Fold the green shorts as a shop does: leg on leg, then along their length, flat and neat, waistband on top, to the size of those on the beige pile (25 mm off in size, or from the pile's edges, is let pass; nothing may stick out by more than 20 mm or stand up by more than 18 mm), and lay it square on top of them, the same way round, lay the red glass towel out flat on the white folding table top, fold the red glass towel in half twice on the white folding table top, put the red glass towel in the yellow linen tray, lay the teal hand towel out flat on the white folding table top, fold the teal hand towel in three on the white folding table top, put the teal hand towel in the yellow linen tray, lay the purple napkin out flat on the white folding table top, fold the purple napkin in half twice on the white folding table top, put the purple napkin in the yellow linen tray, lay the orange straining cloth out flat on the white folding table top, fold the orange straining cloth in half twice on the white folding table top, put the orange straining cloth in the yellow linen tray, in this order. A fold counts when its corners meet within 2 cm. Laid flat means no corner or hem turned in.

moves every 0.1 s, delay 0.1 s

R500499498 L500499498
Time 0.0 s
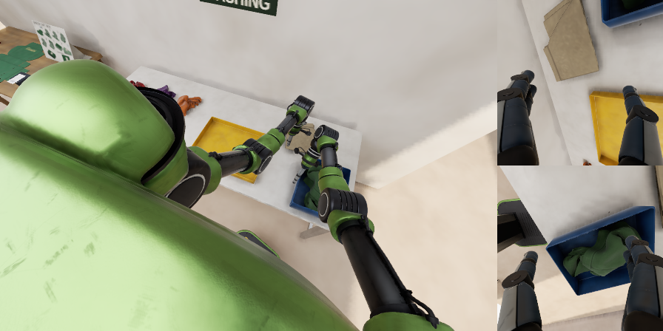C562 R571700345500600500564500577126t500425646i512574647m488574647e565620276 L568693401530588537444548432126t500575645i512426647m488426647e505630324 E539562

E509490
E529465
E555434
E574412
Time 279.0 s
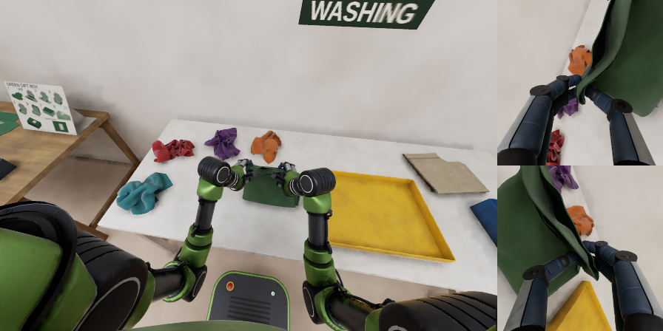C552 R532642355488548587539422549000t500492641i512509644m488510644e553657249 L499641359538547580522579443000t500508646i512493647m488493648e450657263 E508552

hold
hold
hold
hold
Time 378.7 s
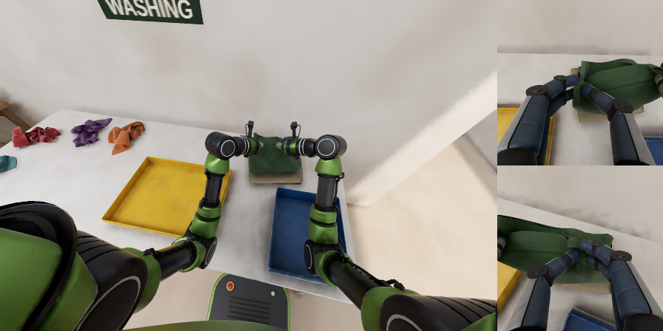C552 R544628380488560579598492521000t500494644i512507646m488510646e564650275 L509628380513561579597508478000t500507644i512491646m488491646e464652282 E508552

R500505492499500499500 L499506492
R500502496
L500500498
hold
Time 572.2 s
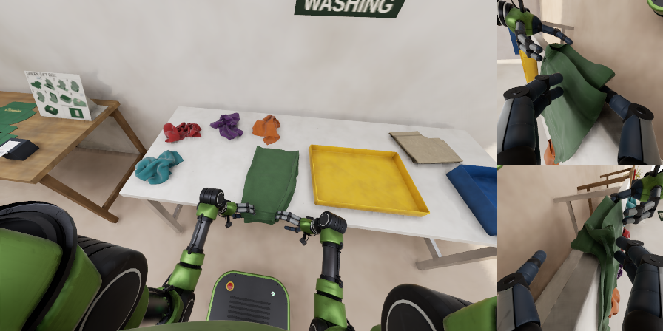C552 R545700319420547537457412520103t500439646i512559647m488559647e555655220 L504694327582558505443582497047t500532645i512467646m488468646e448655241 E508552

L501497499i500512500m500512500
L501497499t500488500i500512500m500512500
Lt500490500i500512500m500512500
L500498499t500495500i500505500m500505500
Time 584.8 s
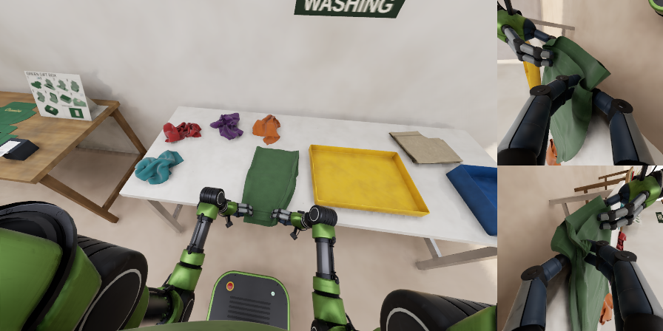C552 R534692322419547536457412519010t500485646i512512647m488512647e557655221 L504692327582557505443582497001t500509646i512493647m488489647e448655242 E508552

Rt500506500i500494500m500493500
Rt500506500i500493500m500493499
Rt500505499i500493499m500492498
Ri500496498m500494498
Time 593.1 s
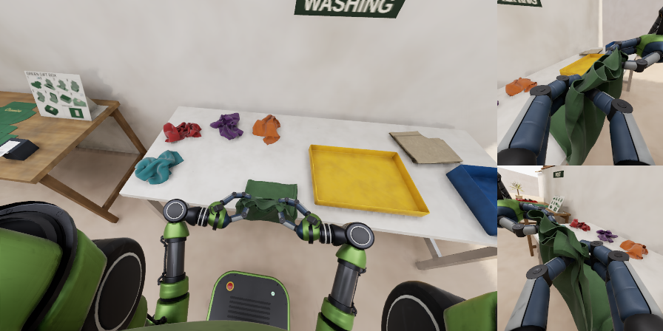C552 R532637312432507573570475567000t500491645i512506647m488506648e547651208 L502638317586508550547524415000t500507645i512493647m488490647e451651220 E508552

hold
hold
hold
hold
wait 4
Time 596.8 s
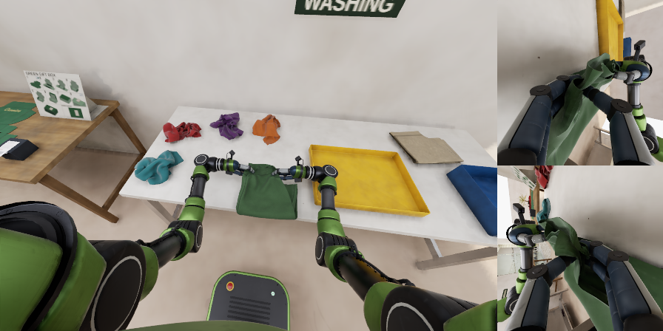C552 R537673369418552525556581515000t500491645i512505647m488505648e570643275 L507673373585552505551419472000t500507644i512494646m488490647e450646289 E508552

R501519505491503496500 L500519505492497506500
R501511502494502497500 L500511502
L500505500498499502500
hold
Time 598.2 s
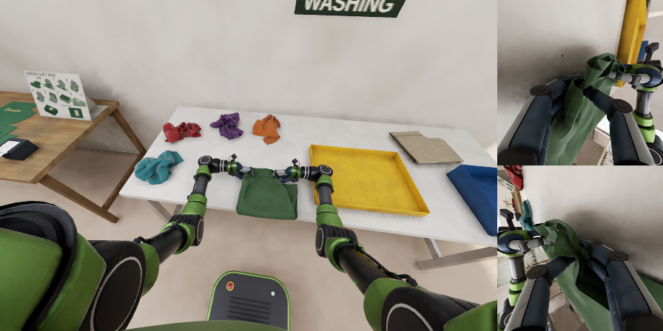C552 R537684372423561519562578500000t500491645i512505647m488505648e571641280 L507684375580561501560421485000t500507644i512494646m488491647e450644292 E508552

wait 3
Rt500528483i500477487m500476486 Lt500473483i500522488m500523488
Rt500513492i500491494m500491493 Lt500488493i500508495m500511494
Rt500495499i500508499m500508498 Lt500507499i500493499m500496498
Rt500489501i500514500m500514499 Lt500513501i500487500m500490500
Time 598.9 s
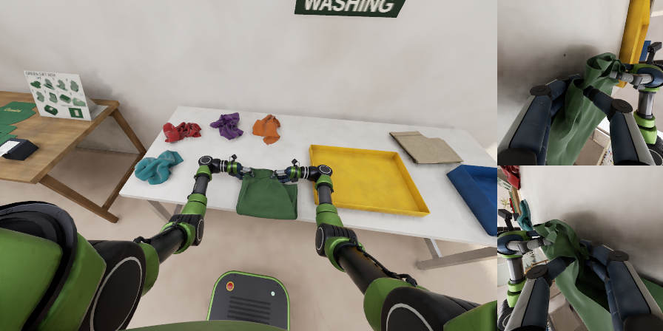C552 R537685372424562519563578499000t500491645i512506647m488505648e571640280 L507685375579562500561422486000t500507645i512494646m488490647e450644292 E508552

Rt500487502i500514500m500514500 Lt500515501i500486500m500490499
R500499498t500489502i500512500m500511500 Lt500513502i500488501m500491501
Rt500496500i500504500m500504500 Lt500505501i500495500m500497500
Lt500499500i500500501
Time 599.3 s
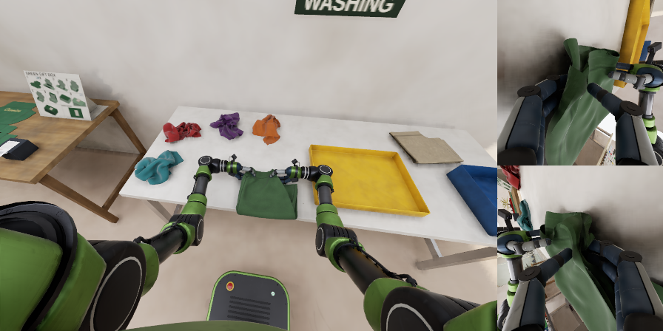C552 R538685372424562519563578499023t500480646i512520647m488519647e571640280 L507684375579562500561422486023t500521645i512480646m488481646e450644292 E508552

Rt500502500i500498500m500499500 Li500502500m500501500
Rt500501500
hold
hold
Li500501500
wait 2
R503499498 L497499499
R507499497 L494500498
R512499496 L489500498
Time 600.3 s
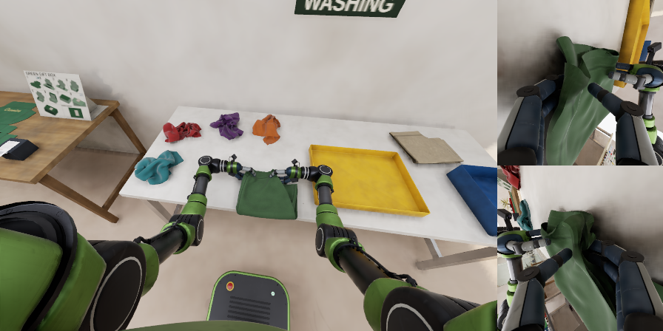C552 R538685372424562519563578500023t500480646i512520647m488519646e571641280 L507684375579562500561422486023t500520645i512480647m488481646e450644292 E508552

R515498495 L485500498
R517498495 L483500499
R518498495 L482500499
R518497495 L482499500
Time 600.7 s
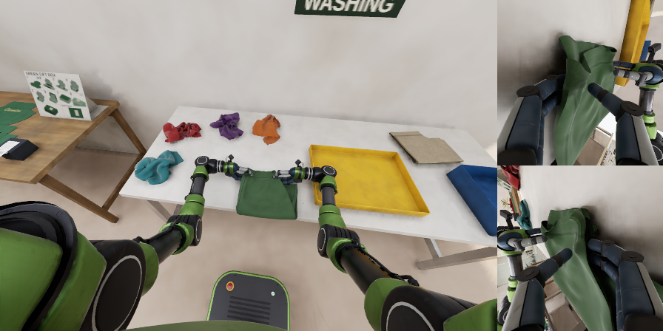C552 R542684370424562519563578500023t500480646i512520647m488519646e573641279 L502685374579562500561422486023t500520645i512480647m488481646e449644292 E508552

R518497495 L481499500
R517496495 L481498500
R516495495 L481498498
R516494495 L481497498
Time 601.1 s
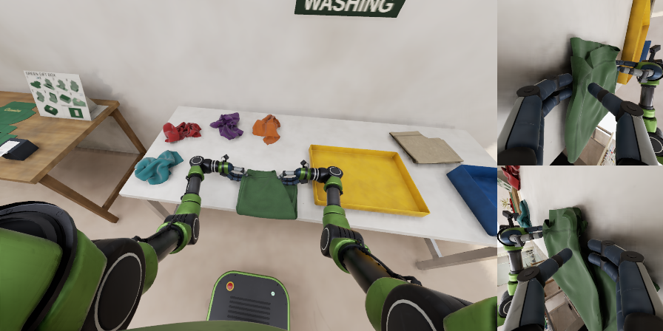C552 R549684369424562519563578500023t500480646i512520647m488519646e575640279 L496685375579562500561422486023t500520645i512480647m488481646e446644293 E508552

R515495496 L482496498
R512496496 L485496498
R509496497 L489497499
R505497498 L494498499
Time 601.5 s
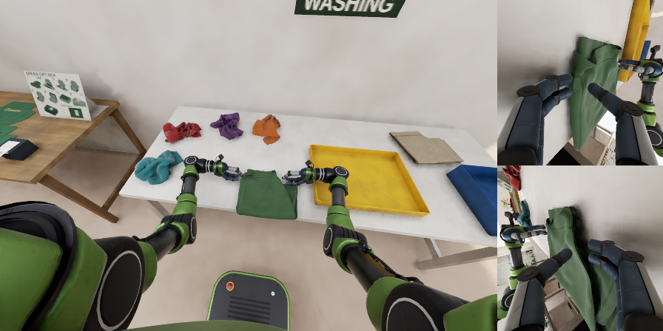C552 R554682368424562519563578500023t500480646i512520647m488519646e577640278 L490684375579562501561422486023t500520645i512480647m488481646e444644293 E508552

hold
hold
hold
R500493499 L500494499
R499487499 L500488499
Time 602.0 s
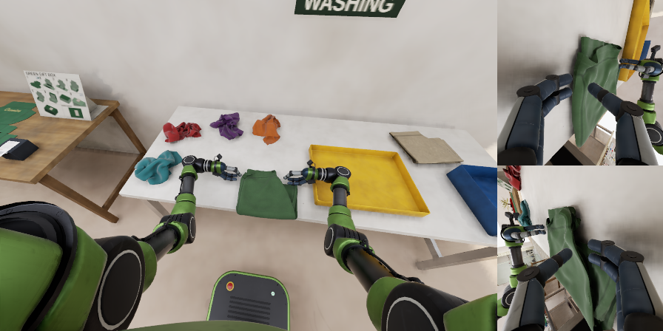C552 R555682367424562519563578499023t500480646i512520647m488519646e578640278 L488684375579562500561422486023t500520645i512480647m488481646e444643293 E508552

R498480499501500498500 L501483499502501502500
R496477500502499495500 L502482499505502505500
R490479503505498492500 L505486499510504508500
R483483507506498489500 L508490499513505511500
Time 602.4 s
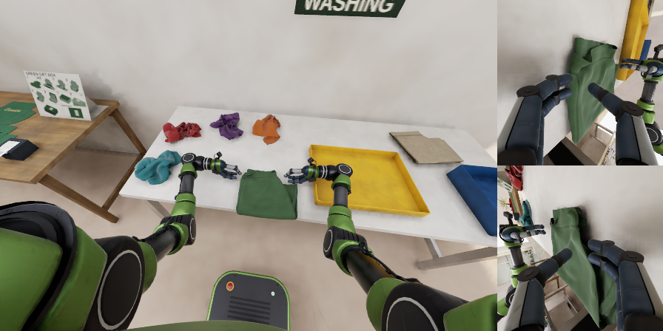C552 R555676367425563519565576500023t500480646i512520647m488519646e577641277 L488679375577563501563424483023t500520645i512480647m488481646e444644292 E508552

R478488508507498488500 L511495500515506512500
R476490509507498487500 L512496500515506513500
R477492508508497487500 L511497500516506513500
R478493508509497487500 L511498499516507512500
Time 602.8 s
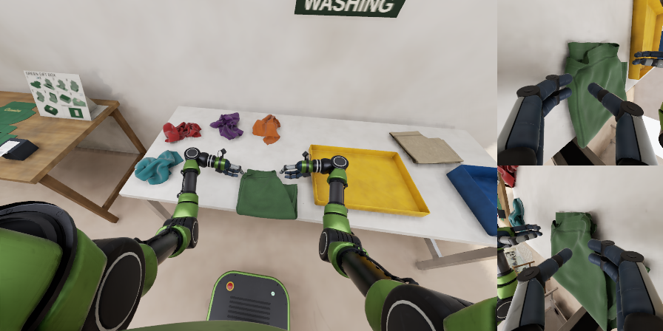C552 R549672370434572522575566508023t500480646i512520647m488519646e573642276 L491677375568573508571437467023t500520645i512480647m488481646e446645290 E508552

R479494508509497487500 L510499499516507512500
R479495508510498487500 L510500499516507512500
R479497508510498488500 L510500499516507512500
R479499507510497488500 L510500499516508512500
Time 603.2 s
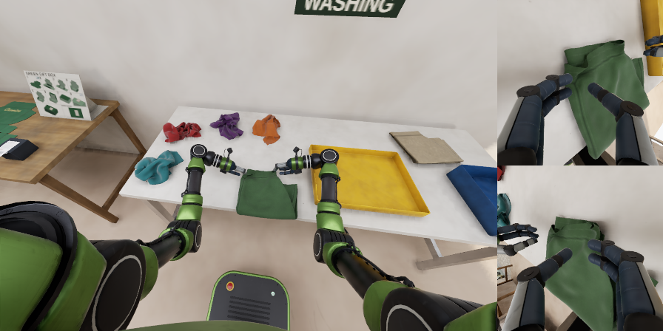C552 R541670374446579528584552516023t500480646i512520647m488519646e568643277 L495677375558580518575456451023t500520645i512480647m488481646e449646287 E508552

R480500507511497488500 L510501499516508511500
R480501507511497488500 L510503500516508511500
R480503507511497488500 L510504500516508511500
R479504507511497489500 L510504500516508511500
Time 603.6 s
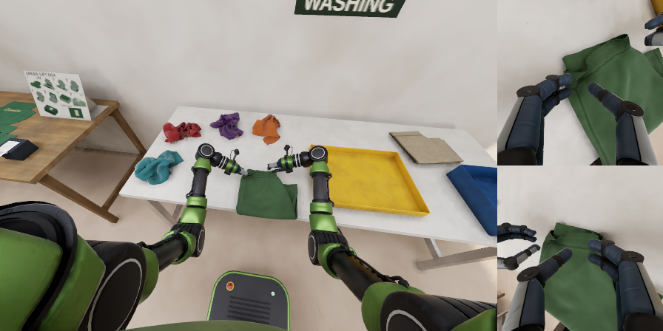C552 R534670377457582537590536525023t500480646i512520647m488519646e564644276 L498678376549582529575478437023t500520645i512480647m488481646e452648285 E508552

R477505508512497489500 L511505499516508511500
R475506508513497489500 L511505499516508511500
R477508507513497489500 L510507499516509511500
R481511506512497490500 L508508499515508511500
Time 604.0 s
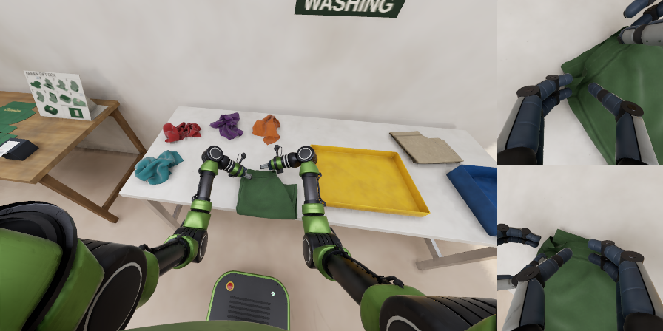C552 R527672381467582547593519532023t500480646i512520647m488519646e560644275 L501680376541582540569501428023t500520645i512480647m488481646e454649281 E508552

R489518503509498493500 L506512499511506508500
R495524501505499496500 L504515501506504505500
R499520499502500498500 L501514511
L500509520
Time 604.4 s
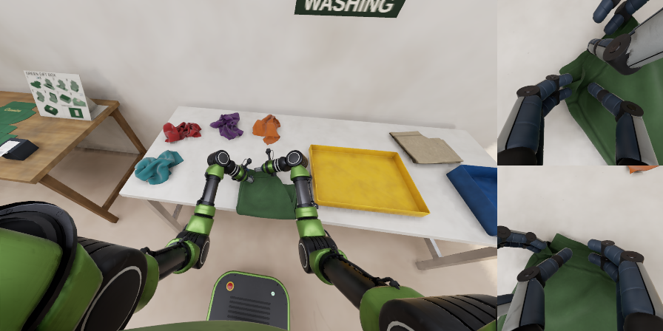C552 R522678383473579555593506536023t500480646i512520647m488519646e557646273 L504684377537579549562518424023t500520645i512480647m488481646e456650279 E508552

R500504500 L500505524
R500503499 L500503520
R500502499 L500502512
hold
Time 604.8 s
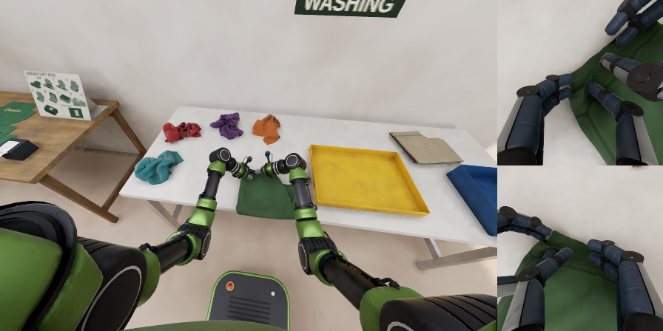C552 R522681383474579556593505536023t500480646i512520647m488519646e557646272 L504687384537579549561519423023t500520645i512480647m488481646e457647285 E508552

hold
hold
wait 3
L501499500
hold
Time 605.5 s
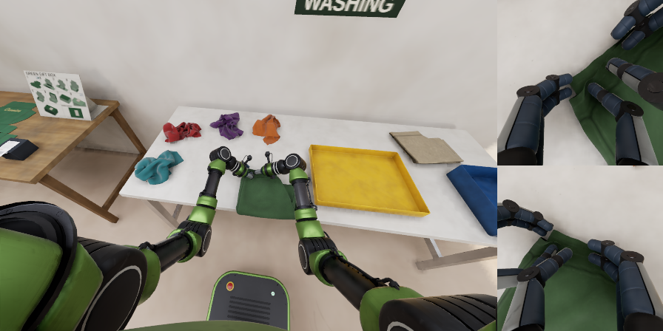C552 R522682383474579556593505536023t500480646i512520647m488519646e557646272 L504687385537579549562519424023t500520645i512480647m488481646e457647286 E508552

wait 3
L500500499
L500501499
L500504499
L500505499
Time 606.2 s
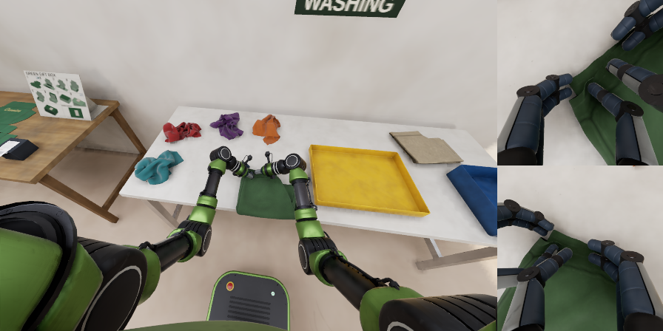C552 R522682383474579556593505536023t500480646i512520647m488519646e557646272 L504687386537579549562519424023t500520645i512480647m488481646e457646287 E508552

L500506499
L500505499
L500505499
L500499499t500501501
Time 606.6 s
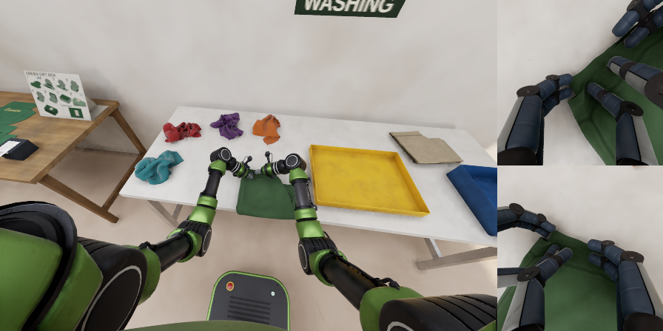C552 R522682383474579556593505536023t500480646i512520647m488519646e557646272 L504689386537579549562519424022t500519645i512480647m488481646e457647286 E508552

Lt500502501
hold
Lt500502501
hold
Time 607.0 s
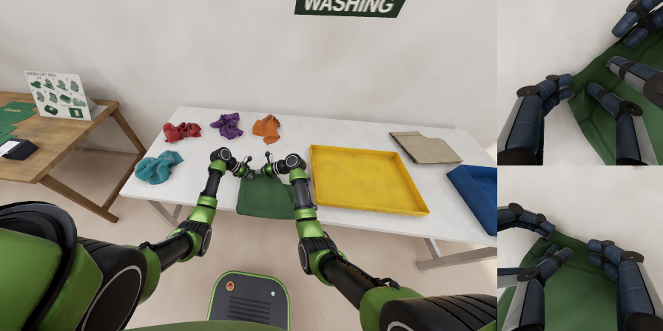C552 R522682383474579556593505536023t500480646i512520647m488519646e557646272 L504688386537579549562519424022t500519645i512480647m488481646e457647287 E508552

Lt500502501
R500500499
R500502499
R501505500
R501508500 L500501499
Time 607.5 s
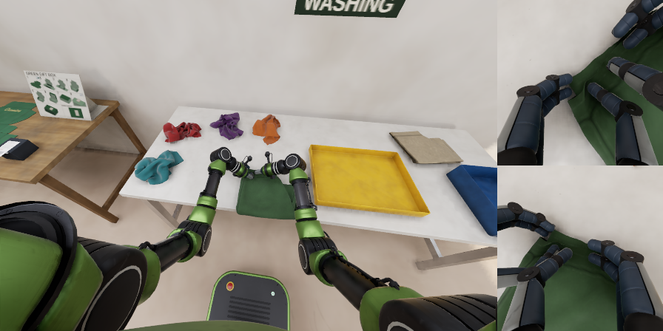C552 R522682383474579556593505536023t500480646i512520647m488519646e557646272 L504688386537579549562519424022t500520646i512480647m488481646e457647287 E508552

R502509500
R503509499
R506508499
R509505499
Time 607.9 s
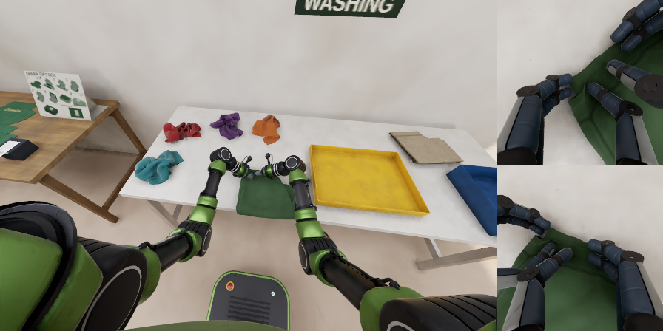C552 R523685383474579556593505536023t500480646i512520647m488519646e557646272 L504688386537579549562519424022t500520646i512480647m488481646e457647287 E508552

R511502499
R512500498
R513500498 Lt500502500
R513500498
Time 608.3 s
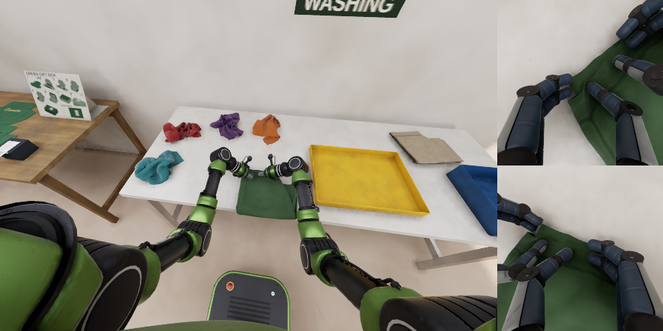C552 R527686383474579556593505536023t500480646i512520647m488519646e558646272 L504688386537579549562519424022t500520646i512480647m488481646e457647287 E508552

R513500498
R513499498 Lt500503501
R513499499
R513499499
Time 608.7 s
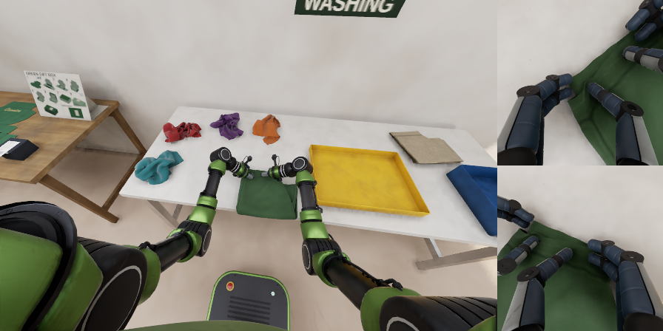C552 R531686382474579556593505536022t500480646i512520647m488519646e559646271 L504688386537579549562519424023t500520645i512480647m488481646e457646287 E508552

R513499499
R513499498
R512500498m500501501
R510500499m500502501
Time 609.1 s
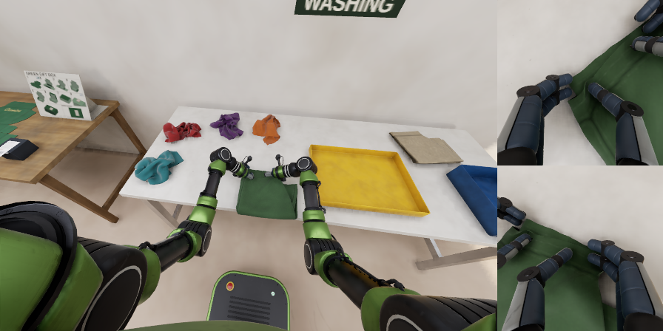C552 R536686382474579556593506536022t500480646i512520647m488518646e561646271 L504688386537579549562519424023t500521646i512480647m488481646e457646287 E508552

R507500499 Lt500501501
hold
R502499499
hold
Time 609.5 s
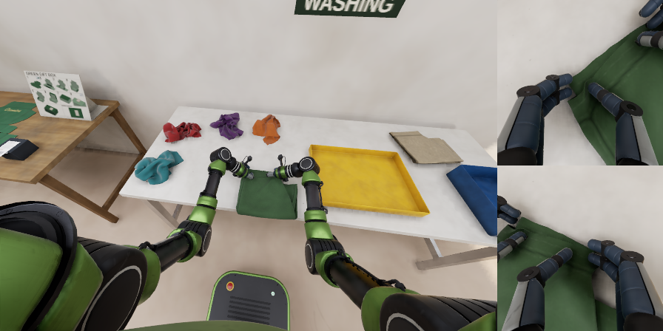C552 R538687382474579556593505536023t500480646i512520647m488519647e562646271 L504688386537579549562519424023t500521646i512480647m488481646e457647287 E508552

hold
hold
R502492499m500501500 L500491498
R504484497501499499500t500496500i500504500m500505500 L499482497501500500500t500505500i500497500m500496500
R505478493504497496500 L499475493504503502500t500506499
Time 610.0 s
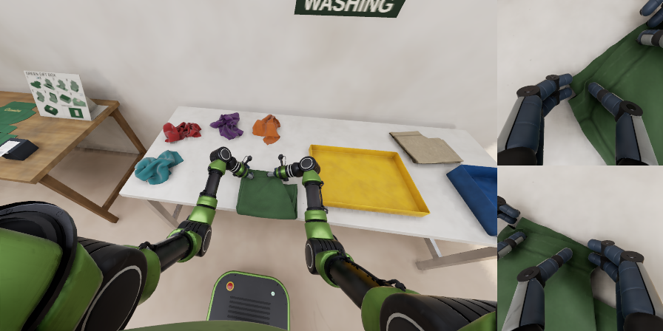C552 R538685382474579556593505536023t500480646i512520647m488520647e562646271 L504687385537579549562519424023t500521646i512480647m488481646e457647287 E508552

R505478488507494492500m500503500 L499475489507506504500t500503499m500497500
R503481484510491489500t500494500i500506500m500506500 L501479485509508506500t500506499i500493499m500493500
R502485482511490488500t500496500i500504500m500503500 L501485482510509506500t500503500i500495500m500496500
R501489480512489487500t500491500i500509500m500509500 L502489481510510506500t500508500i500490500m500490500
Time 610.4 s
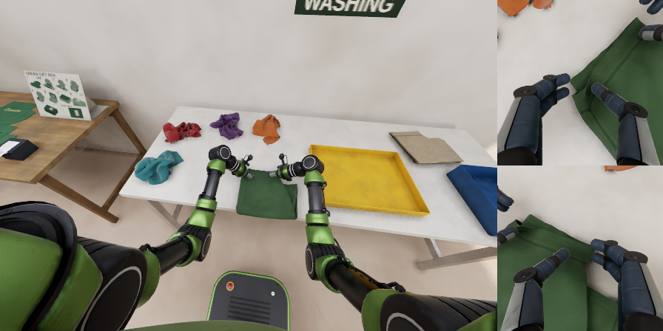C552 R540678378477576560590493543034t500474646i512525647m488525647e562648267 L504679382537577553555528422034t500527645i512476647m488475647e457648283 E508552

R501492479512489487500t500497500i500503500m500503500 L502492479510510507500t500503500i500496500m500496500
R501493479512489487500t500491500i500509500m500509500 L502492480511511507500t500508500i500491500m500491500
R502493479511489487500i500506500 L501492480511511507500m500494500
R502493479511488487500 L501492481510511507500
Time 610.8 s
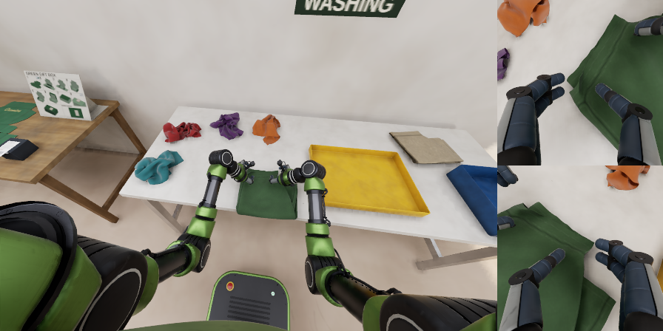C552 R540675371480570568581473552048t500467646i512532647m488532647e560651259 L504676375538572558542542420049t500533645i512468647m488468647e456650277 E508552

R502493480510488486500 L501491481510511507500
R502493481510488486500 L500492481510511507500
R502493480510488486500 L500493481510511507500
R502494480510488487500 L501494481510511507500
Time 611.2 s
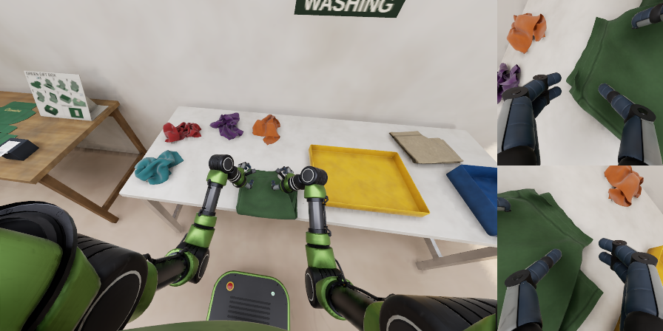C552 R541673365481565574566453558056t500463646i512535647m488536647e559653252 L505673369540568561528555421055t500537645i512464647m488464647e455652270 E508552

R503495480509487487500 L502495481510511507500
R503497480508487486500 L501496481510511507500
R503497480508487486500 L501497480510512508500
R502498480508487486500 L501497480510512508500
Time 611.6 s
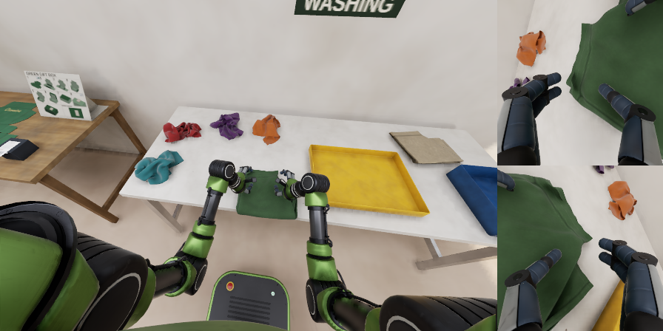C552 R542671358479560578548437561056t500463646i512535647m488536647e559654245 L505672363543564564512566426055t500537645i512464647m488464647e454654264 E508552

R502498480507487486500 L501497480509512508500
R502498480507487486500 L501498480509512508500
R503499480507487486500 L501498481509512508500
R503499478506486486500 L501499479509512508500
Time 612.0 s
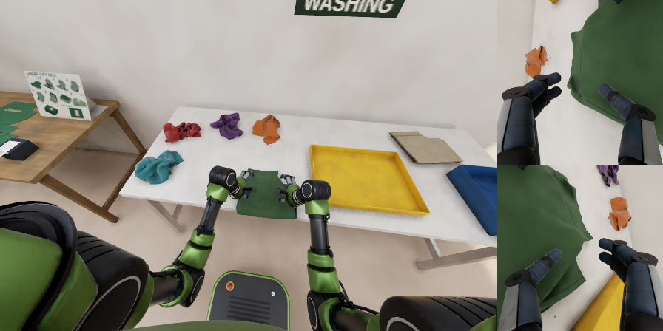C552 R543670352477556579526425561056t500463646i512535647m488536647e559655238 L506671356546561565495575434055t500537645i512464647m488464647e453655257 E508552

R503499477505486485500 L502500478509512508500
R503501475505486485500 L501501476509512509500
R503502475505486485500 L501502476509512509500
R503504478504486485500 L501503478509512509500
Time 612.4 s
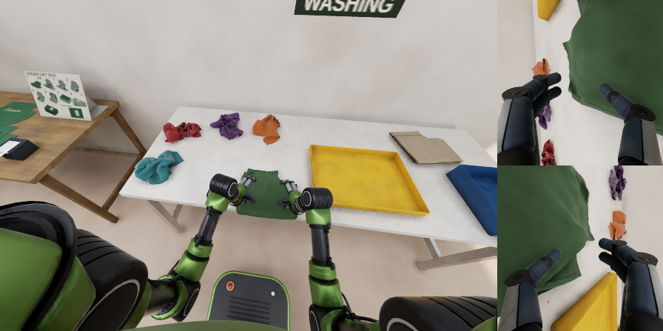C552 R543671344473556578502419558056t500463646i512535647m488536647e558655230 L506671349550558564478580444055t500537645i512464647m488464647e450655250 E508552

R502505482504487486500 L501504482508512508500
R501510489503490490500 L500509489506509506500
R500514494502494494500 L500513495504505504500
R500512498 L500512498
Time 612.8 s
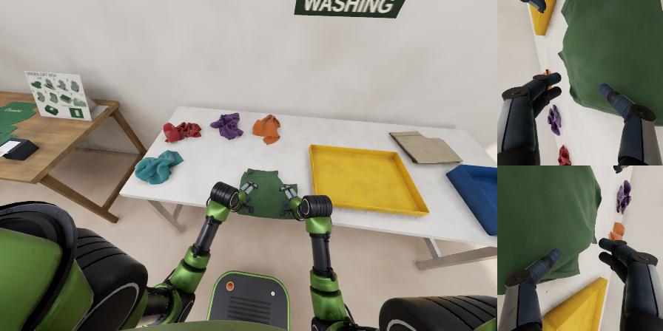C552 R544673338470557577481418554056t500463646i512535647m488536647e559655224 L506673344553557563464582456055t500537645i512464647m488464647e447655244 E508552

hold
R500501499500500499500 L500501499500500500500
hold
hold
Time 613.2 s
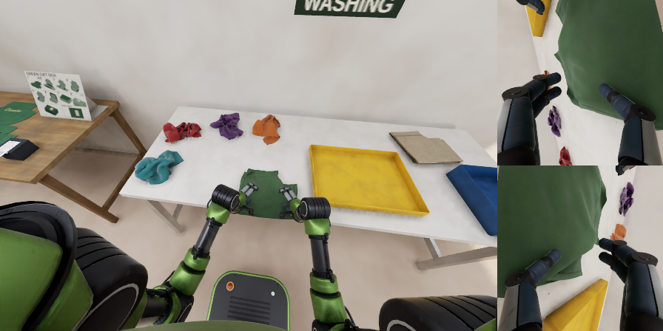C552 R544676338470557576479418553056t500463646i512535647m488536647e559655222 L507675343553557563463582457055t500537645i512464647m488464647e446655242 E508552

R500503499 L499503499
R500507499 L500507500
R500510499 L500510499
R500510499 L500510499
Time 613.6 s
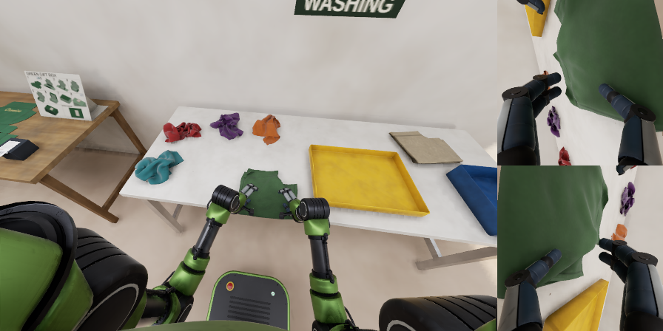C552 R544677338470557576479418553056t500463646i512535647m488536647e559655222 L507677343553557563463582457055t500537645i512464647m488464647e446655242 E508552

R500507499 L500507499
hold
hold
hold
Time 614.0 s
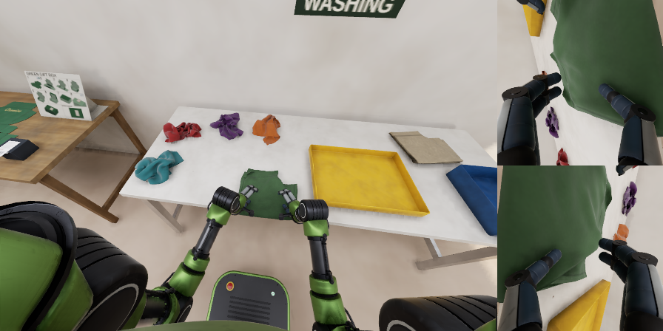C552 R544680338470557576479418553056t500463646i512535647m488536647e559655221 L507679343553557563463582457055t500537645i512464647m488464647e446655241 E508552

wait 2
L499501499
L500503499
L500504499
L500505499
L500506499
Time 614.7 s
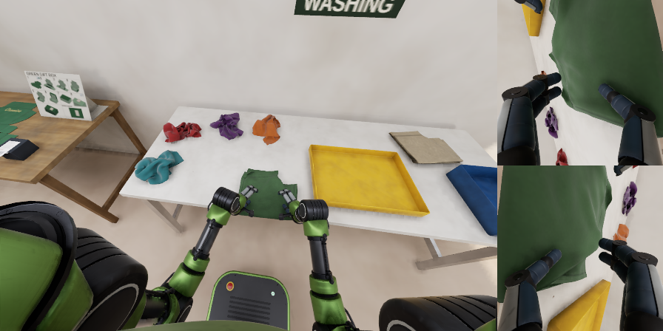C552 R544680338470557576479418553056t500463646i512535647m488536647e559655221 L507680343553557563463582456055t500537645i512464647m488464647e446655241 E508552

L500506499
L500505499
L500499499
Lt500503501
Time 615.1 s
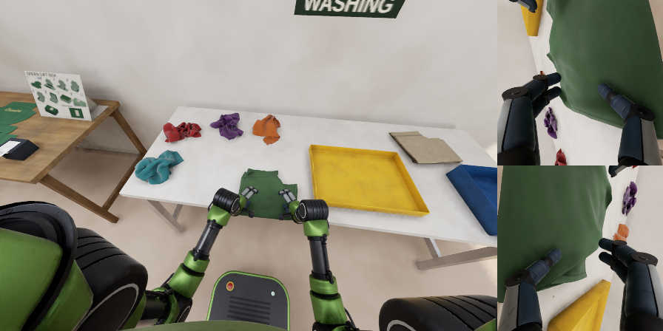C552 R544680338470557576479418553056t500463646i512535647m488536647e559655221 L507682343553557563463582457054t500535645i512464647m488464647e446655241 E508552

hold
Lt500504501
hold
Lt500503500
hold
R500501499 Lt500503500
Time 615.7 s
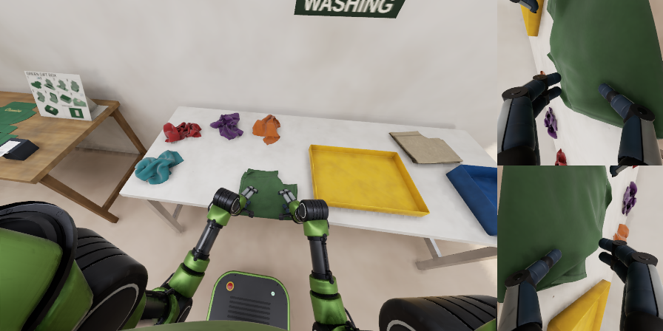C552 R544680338470557576479418553056t500463646i512535647m488536647e559655221 L507682343553557563463582456055t500537646i512464647m488464647e446655241 E508552

R500502499
R500504499
R500505499
R500506499 Lt500503500
